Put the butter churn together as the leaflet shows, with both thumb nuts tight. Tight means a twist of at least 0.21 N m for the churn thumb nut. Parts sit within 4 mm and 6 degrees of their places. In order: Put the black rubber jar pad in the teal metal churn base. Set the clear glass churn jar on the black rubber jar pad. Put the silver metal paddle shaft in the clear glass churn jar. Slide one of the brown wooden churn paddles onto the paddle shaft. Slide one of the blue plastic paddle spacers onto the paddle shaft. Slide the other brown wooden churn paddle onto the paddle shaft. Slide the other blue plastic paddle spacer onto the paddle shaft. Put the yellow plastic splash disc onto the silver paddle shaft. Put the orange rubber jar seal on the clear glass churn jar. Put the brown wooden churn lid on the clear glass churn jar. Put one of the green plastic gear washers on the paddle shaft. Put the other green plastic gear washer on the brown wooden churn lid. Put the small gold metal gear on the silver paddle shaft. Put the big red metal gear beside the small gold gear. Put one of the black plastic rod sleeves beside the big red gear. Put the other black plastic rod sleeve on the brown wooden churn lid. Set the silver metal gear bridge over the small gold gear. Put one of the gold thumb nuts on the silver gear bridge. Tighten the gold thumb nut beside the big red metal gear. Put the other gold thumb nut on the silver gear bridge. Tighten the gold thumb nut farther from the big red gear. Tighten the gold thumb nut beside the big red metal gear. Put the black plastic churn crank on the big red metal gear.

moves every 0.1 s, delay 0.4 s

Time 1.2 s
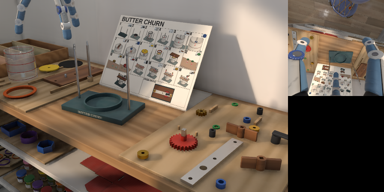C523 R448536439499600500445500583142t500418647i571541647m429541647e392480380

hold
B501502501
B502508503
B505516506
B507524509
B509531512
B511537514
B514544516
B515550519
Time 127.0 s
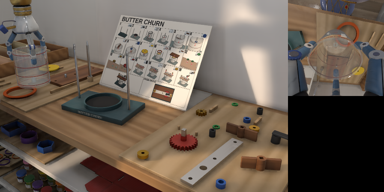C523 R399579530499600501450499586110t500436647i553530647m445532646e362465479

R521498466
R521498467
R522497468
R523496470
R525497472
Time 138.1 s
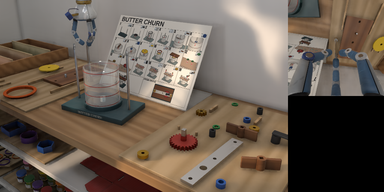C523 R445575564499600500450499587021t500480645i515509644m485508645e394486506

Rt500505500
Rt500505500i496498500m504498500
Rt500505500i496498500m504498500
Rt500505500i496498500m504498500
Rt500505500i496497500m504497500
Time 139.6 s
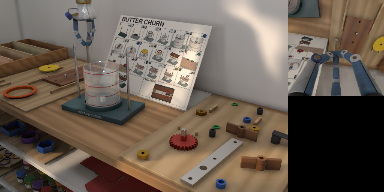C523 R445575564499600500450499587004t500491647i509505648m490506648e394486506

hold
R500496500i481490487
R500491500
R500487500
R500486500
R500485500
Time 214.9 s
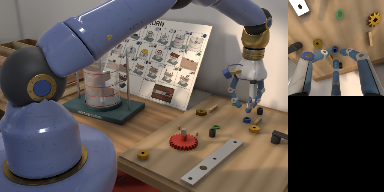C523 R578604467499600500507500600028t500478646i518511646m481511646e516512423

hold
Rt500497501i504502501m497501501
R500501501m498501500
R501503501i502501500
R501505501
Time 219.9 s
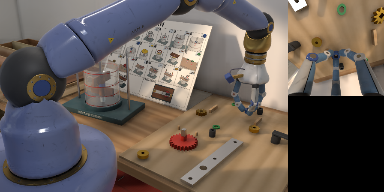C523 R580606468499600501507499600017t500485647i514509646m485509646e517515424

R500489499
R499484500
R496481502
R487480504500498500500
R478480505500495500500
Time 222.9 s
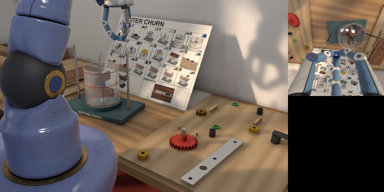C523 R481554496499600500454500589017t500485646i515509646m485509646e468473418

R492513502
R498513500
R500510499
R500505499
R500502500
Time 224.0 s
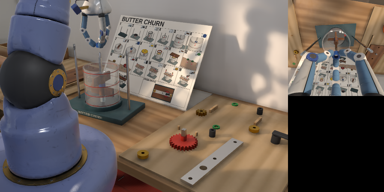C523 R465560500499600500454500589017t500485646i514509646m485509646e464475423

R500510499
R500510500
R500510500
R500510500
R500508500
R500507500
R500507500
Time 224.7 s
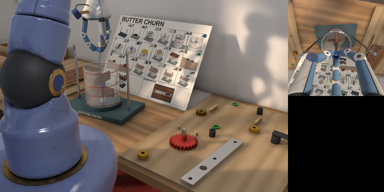C523 R465564500499600500454500589017t500485646i514509646m485509646e465475424

R500508500
R500508500
R500508500
R500509499
R500510499
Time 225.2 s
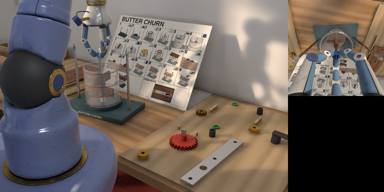C523 R465569500499600500454500589017t500485646i514509646m485509646e465476425

R500510500
R500510500m507497497
R500511500
R500511500
R500510500
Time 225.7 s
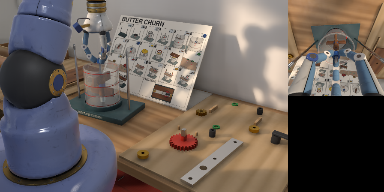C523 R465574500499600500454500589017t500485646i514509646m485509646e466477427

R500509500
R500508500
R500507500
R500504500
R500501500
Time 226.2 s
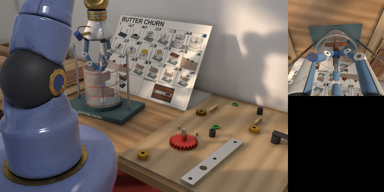C523 R465580500499600500454500589017t500485646i515509646m485509646e466479429

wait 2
Rt500502499i497498499m503498499
Rt500499500i499500500m501500500
Ri501501500m499500500
Rt500498500i501501500m499501500
Rt500498500i502501500m498501500
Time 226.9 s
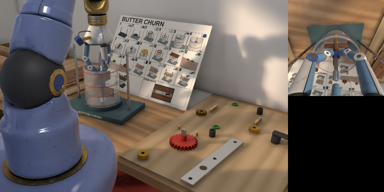C523 R465583500499600500454500589017t500485646i515509646m485509646e467480430

Rt500497500i503501500m498502500
Rt500495500i503502500m497502500
Rm498501500
hold
hold
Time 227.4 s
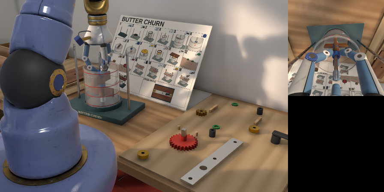C523 R465583500499600500454500589021t500483647i516510647m484510647e467480430

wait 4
R500496500
R500491500
R500486500
R500483500
R500479499
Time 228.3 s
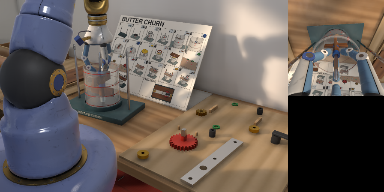C523 R465583500499600500454500589028t500478647i519511647m481511647e467480430

R500476499t500498500i502501500m498501500
R500474500t500494500i506503500m494503500
R500472501t500498500i502501500m498501500
R500473500t500494500i506503500m494503500
R500476499t500498500i502501500m498501500
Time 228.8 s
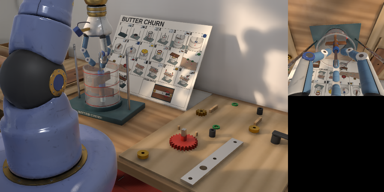C523 R465575500499600500454499589028t500478647i519511647m481511647e466477427

R501481500t500493500i506504500m493504500
R501484500t500498500i502501500m498501500
R500488500t500494500i506503500m494503500
R500491500t500491500i508504500m492504500
Rt500492500m493504500
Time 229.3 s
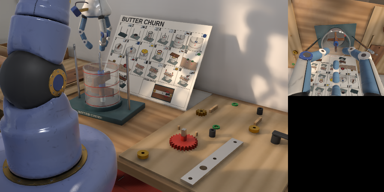C523 R465561500499600500454499589041t500471647i524514647m476514647e464474423

R500499500
hold
hold
hold
B500502500
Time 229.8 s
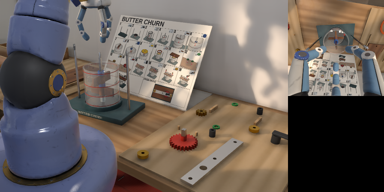C523 R465555500499600500454500589060t500462647i533519647m467519647e464474421

B500506500
B500512500
B500517500
B500521500
B500525500
B500530500
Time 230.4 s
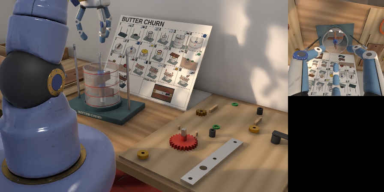C523 R464555501499600500454500589063t500460647i535520647m466520647e463474422

B500534500
B500537500
B500541500
B500544500
B500546500
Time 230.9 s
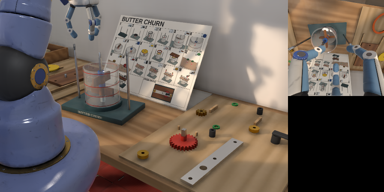C523 R454555510499600500454500589063t500460647i535520647m466520647e453474430

B500548500
B500550500
B500551500
B500551500
B500552500
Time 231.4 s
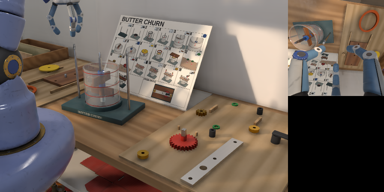C523 R436555525499600500454500589063t500460647i535520647m466520647e436474445

B500552500
B500550500
B500549500
B500547499
B500545499
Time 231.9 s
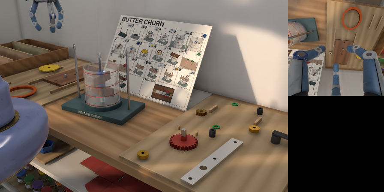C523 R415555543499600500454500589063t500460647i535520647m466520647e415474463

B500543500
B500540500
B500536500
B500532500
B500529500
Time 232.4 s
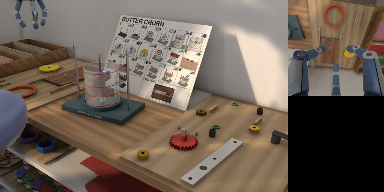C523 R395555560499600500454500589063t500460647i535520647m466520647e395474480

B500524500
B500519500
B500515500
B500511500
hold
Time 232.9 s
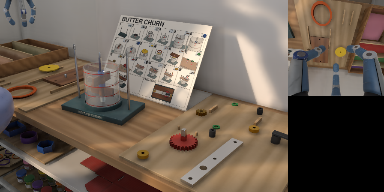C523 R381555572499600500454500589063t500460647i535520647m466520647e381474493

hold
hold
hold
R500501501
R502504503t500498500i501501500m499501500
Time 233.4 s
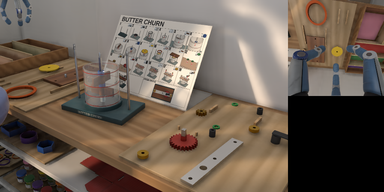C523 R377555576499600500454500589063t500460647i535520647m466520647e375474497

R504508506500501500500i502501500m498501500
R505514510t500496500i503502500m497502500
R506518512500502500500t500498500i502501500m498501500
R508523516t500494500i505503500m495503500
R510527520501503500500t500498500i502501500m498501500
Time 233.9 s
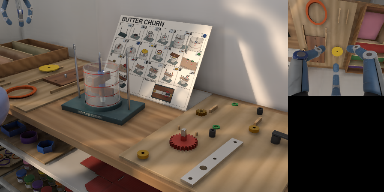C523 R377556576499600500455500589065t500459647i535520647m465520647e375474498

R512532523501503500500t500493500i506504500m494504500
R513536525501503499500t500498500i502501500m498501500
R513538526501503499500t500493500i506504500m493504500
R512538527501504500500t500498500i502501500m498501500
R512535524501504500500t500493500i507504500m493504500
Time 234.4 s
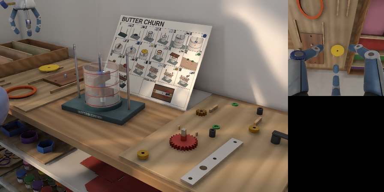C523 R382568585499600500458500591074t500454647i539522647m461523647e379481507

R510532520t500498500i503501500m498501500
R507528515501501499500t500493500i507504500m493504500
R505526512501501499500t500492500i507504500m492504500
R504524508
R503522505
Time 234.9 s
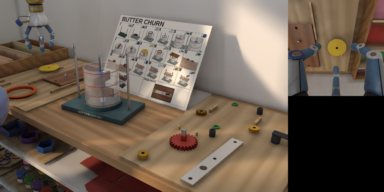C523 R389588598499600499464500593089t500447647i545526647m455526647e383496522

R502516504
R502511503
R501506501
hold
hold
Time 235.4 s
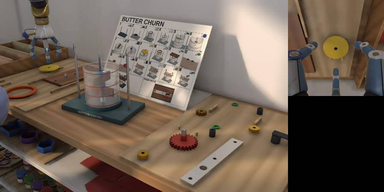C523 R391602603500600500465500594106t500439647i553530647m447531647e384507529

hold
R501503499m501500500
R501507499t500501500i499500500
R500510499t500504500i497499500m503499500
R500511499t500506500i494497500m505497500
R500511499t500500499i500500499m499500500
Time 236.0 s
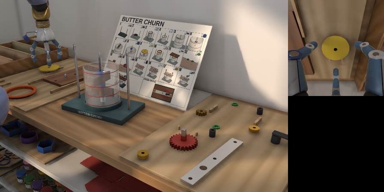C523 R392604604500600500465500594107t500438647i553530647m446531647e385509530

R500511500t500503500i496497500m504497500
R500509500t500498500i502501500m499500500
R500507500
hold
hold
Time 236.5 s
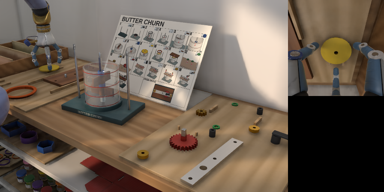C523 R392609603500600500465500594099t500443647i549529647m450529647e385511531

hold
Rt500506500i496498500m503498500
R500500500
hold
Ri496498500m504498500
Ri496498500
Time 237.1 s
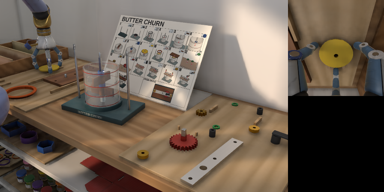C523 R392613604500600500465500594101t500441647i551529647m449529647e385513532

Ri496498500m504498500
Rt500502500i496497500m504498500
Rt500503500i501500500m500501500
Rt500499500i500500499
Rt500502499i495497499m505497499
Rt500506500i489494499m510494499
Ri490495500
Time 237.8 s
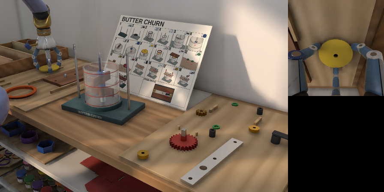C523 R392613604500600500465500594088t500447647i545526647m454526647e385513532

Rt500508499i490495499m510495499
R500499500t500508499
hold
R500497500t500507500
R500496499
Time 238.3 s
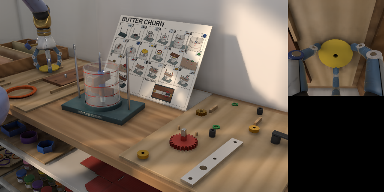C523 R392613604500600500465500594086t500448647i544525647m456525647e385513532

R500495499
R500494500
R500493500
R500492500
R500491500
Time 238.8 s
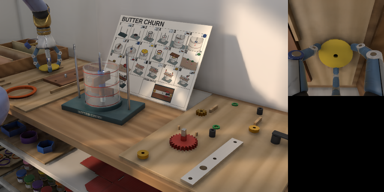C523 R392611603500600500465500594086t500448647i543525646m456526647e385512532

R500490500
R500490500
R500490500
R500493500
R500497499
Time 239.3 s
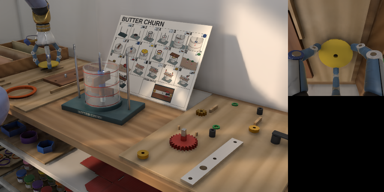C523 R392607604500600500465500594086t500448647i543525646m456526647e385510531

hold
hold
hold
R500494500
R500489500
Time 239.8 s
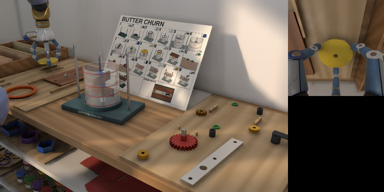C523 R392604603500600500465500594086t500448647i543525646m456526647e385508530

R501484499
R503481496
R508481489
R513481482500499500500
R518480476499498500500
R521479472499497501500
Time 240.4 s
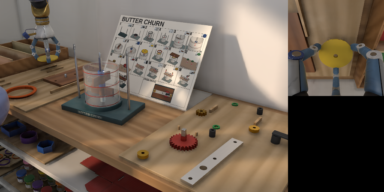C523 R392600603500600500465500594086t500448647i543525646m456526647e384506529

R522479469
R522479468500498500500
R523479469499497500500
R523479469499497500500
R523479469499498500500
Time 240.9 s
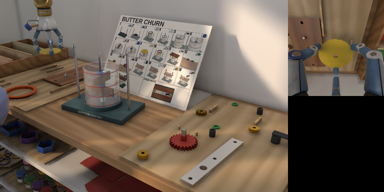C523 R399589593500600500462499593086t500448647i543525646m456526647e388495519

R522479469499498500500
R522479469499498500500
R523478469499498500500
R523478469499497500500
R524479469
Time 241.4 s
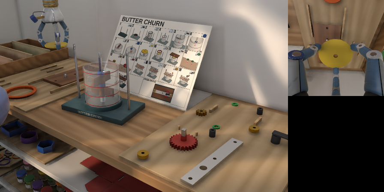C523 R411578576499600501458499591086t500448647i543525646m456526647e391483504

R524479469500498500500
R524479469500498500500
R524481469499497500500
R524484469
R524486468499498500500
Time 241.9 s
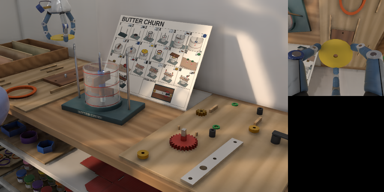C523 R424566558500600500454499589086t500448647i543525646m456526647e390475490

R524488467
R524491467
R525494466
R525497465
R525499464
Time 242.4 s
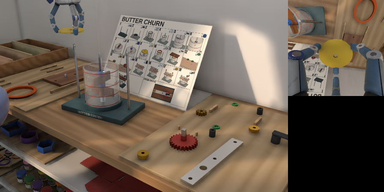C523 R436557541499600500450499587086t500448647i543525646m456526647e388470479

R526500465
R526500465
R526500465
R525500467
R520503473
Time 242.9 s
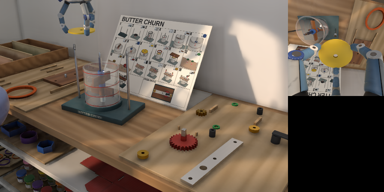C523 R449554521499600500450499587086t500448647i543525646m456526647e388469473

R515508481
R508512489
R503515496m509494499
R500514499
R500510501
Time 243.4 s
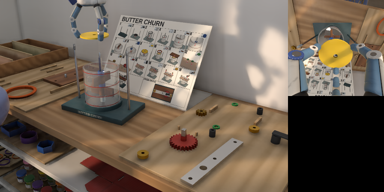C523 R462554504499600500450499587086t500448647i543525646m456526647e392469469

R500505501
hold
R499500500
hold
R500500500
